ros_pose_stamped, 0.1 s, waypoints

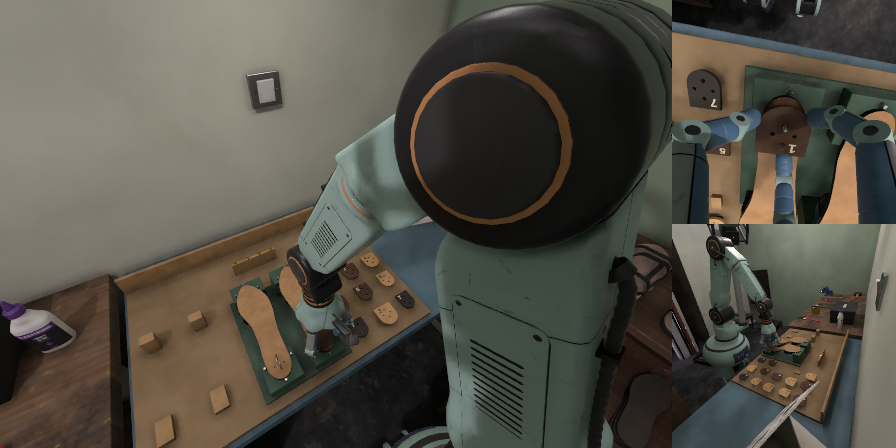R 307 45 79, -1 1 -100, 35 94 0, 49, tips 0 -33 146, 29 16 146, -27 16 146. Base. Camera 43 167 676, 63 -38 -68, -52 -86 0
pose: {position: {x: 0.3069, y: 0.0445, z: 0.0790}, orientation: {x: -0.175, y: -0.984, z: -0.003, w: 0.003}}
gripper: {position: 0.0488}
thumb: {thumb_x: 0.0000, thumb_y: -0.0328, thumb_z: 0.1461}
index: {index_x: 0.0287, index_y: 0.0161, index_z: 0.1462}
middle: {middle_x: -0.0272, middle_y: 0.0158, middle_z: 0.1458}
base: {forward: 0.0000, left: 0.0000, turn_left: 0.000}

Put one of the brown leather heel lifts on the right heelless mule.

pose: {position: {x: 0.3067, y: 0.0440, z: 0.0694}, orientation: {x: -0.175, y: -0.984, z: -0.003, w: 0.003}}
gripper: {position: 0.0363}
thumb: {thumb_x: 0.0000, thumb_y: -0.0297, thumb_z: 0.1455}
index: {index_x: 0.0248, index_y: 0.0142, index_z: 0.1452}
middle: {middle_x: -0.0237, middle_y: 0.0143, middle_z: 0.1449}
base: {forward: 0.0005, left: -0.0005, turn_left: 0.000}
